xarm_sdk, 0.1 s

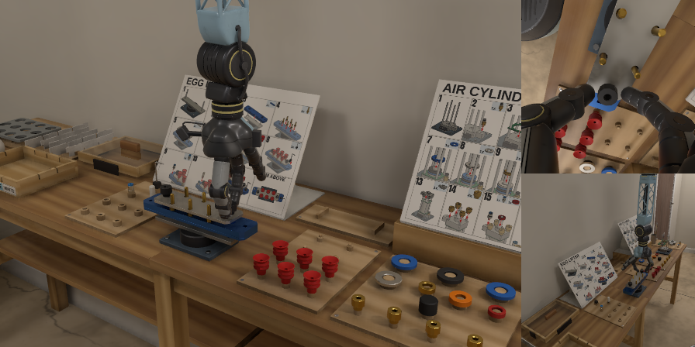R 602 -89 899, -1 0 -100, 96 29 -1, 32, tips 0 -29 175, 30 124 157, 0 27 178, -30 125 157. Base. Camera -279 -722 1381, 79 50 -36, 53 -85 -1
arm.set_servo_cartesian([602.3, -88.7, 899.3, -179.5, 0.1, 106.6])
arm.set_gripper_position(180)
arm.move_thumb(0.0, -28.9, 175.5)
arm.move_index(30.3, 124.1, 157.0)
arm.move_middle(0.0, 26.7, 178.0)
arm.move_ring(-30.3, 124.7, 156.9)
base.move(0.0, 0.0, 0.0)

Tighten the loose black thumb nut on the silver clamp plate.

arm.set_servo_cartesian([602.6, -89.0, 899.2, -179.5, 0.1, 117.1])
arm.set_gripper_position(179)
arm.move_thumb(0.0, -28.9, 175.4)
arm.move_index(30.3, 124.2, 156.9)
arm.move_middle(0.0, 26.8, 178.0)
arm.move_ring(-30.3, 124.0, 157.9)
